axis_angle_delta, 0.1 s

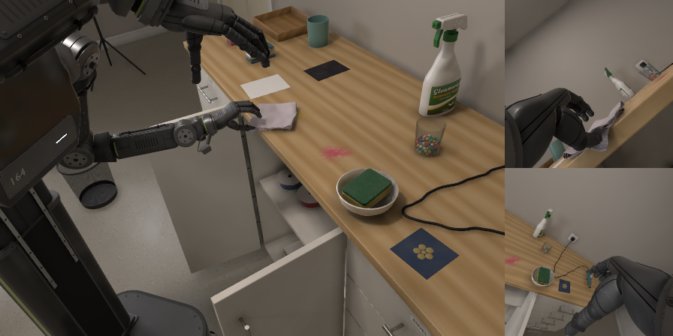R 521 63 1303, 16 8 -98, 89 43 17, 81, tips 13 -10 103, 18 89 104, 3 90 105, -11 90 102, -24 88 86. L 350 488 904, 69 49 -53, -43 -31 -85, 28, tips 12 -19 104, 18 -60 105, 3 -59 105, -11 -60 102, -24 -62 92. Camera 773 -417 1562, -35 69 -64, 93 35 -13

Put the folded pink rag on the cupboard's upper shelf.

right position: 0.0 0.0 0.0; rotation: -0.75 -0.42 0.51 0.1; thumb: 0.0 0.0 0.0; index: 0.0 0.0 0.0; middle: 0.0 0.0 0.0; ring: 0.0 0.0 0.0; little: 0.0 0.0 0.0
left position: -1.2 -1.0 0.1; rotation: 0.52 0.85 -0.03 0.6; gripper: 4.2; thumb: 0.0 0.8 0.0; index: 0.0 -0.8 0.0; middle: 0.0 -0.8 0.0; ring: 0.0 -0.8 0.0; little: 0.1 -0.8 0.0
